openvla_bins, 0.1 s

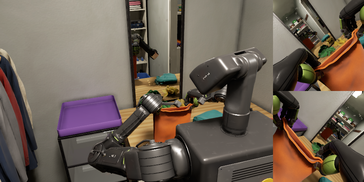R 265 79 1051, -17 70 69, -51 -67 55, 2, tips 16 39 124, 22 57 125, 3 55 125, -13 51 122, -28 53 109. L 106 99 1024, 11 66 74, -9 75 -66, 2, tips 15 -37 125, 21 -55 126, 4 -54 126, -13 -47 121, -27 -49 109. Base. Camera 1580, -6 -92 -40

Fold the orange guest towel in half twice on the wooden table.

129 131 123 124 129 126 0 128 128 128 128 128 128 128 128 128 128 128 128 128 128 128 129 131 123 125 128 128 0 128 128 128 128 128 128 128 128 128 128 128 128 128 128 128 128 128 128
